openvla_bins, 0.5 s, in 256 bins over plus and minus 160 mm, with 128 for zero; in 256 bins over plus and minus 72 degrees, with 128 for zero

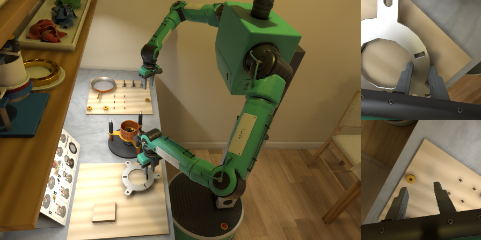R -186 -199 1506, -14 75 65, -62 44 -65, 44. L -144 232 1209, -15 75 65, 77 -32 54, 28. Base. Camera 1015, 14 -75 -65

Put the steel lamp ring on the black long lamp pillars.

124 132 155 132 103 107 103 128 128 128 128 128 128 42 128 128 128
